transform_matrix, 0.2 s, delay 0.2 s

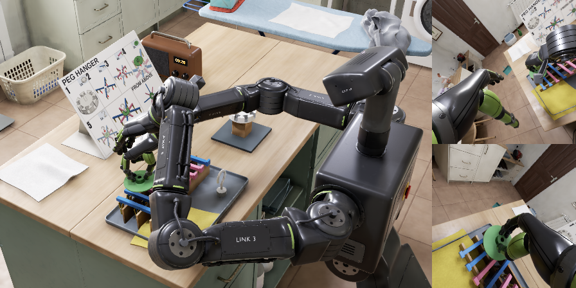R 603 111 163, 1 0 -100, 87 49 1, 19, tips 15 31 123, 24 65 125, 7 65 125, -10 42 56, -22 42 51. L 470 235 378, 0 0 -100, -100 0 0, 96, tips 15 12 123, 21 -106 124, 4 -106 125, -13 -107 122, -28 -104 102. Base. Camera -164 1040 1162, 39 -70 -60, -87 -49 0
right matrix: -0.491 0.871 0.008 0.603 0.871 0.491 -0.002 0.111 -0.006 0.006 -1.000 0.163; gripper: 0.019; thumb: 0.015 0.031 0.123; index: 0.024 0.065 0.125; middle: 0.007 0.065 0.125; ring: -0.010 0.042 0.056; little: -0.022 0.042 0.051
left matrix: 0.000 -1.000 -0.003 0.470 -1.000 0.000 -0.003 0.235 0.003 0.003 -1.000 0.378; gripper: 0.096; thumb: 0.015 0.012 0.123; index: 0.021 -0.106 0.124; middle: 0.004 -0.106 0.125; ring: -0.013 -0.107 0.122; little: -0.028 -0.104 0.102
base: 0.000 0.000 0.000

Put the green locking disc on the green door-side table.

right matrix: -0.448 0.894 0.001 0.588 0.894 0.448 -0.002 0.044 -0.002 0.000 -1.000 0.203; gripper: 0.004; thumb: 0.017 0.053 0.115; index: 0.022 0.051 0.120; middle: 0.006 0.054 0.120; ring: -0.010 0.044 0.056
left matrix: 0.000 -1.000 -0.003 0.470 -1.000 0.000 -0.002 0.234 0.002 0.003 -1.000 0.378
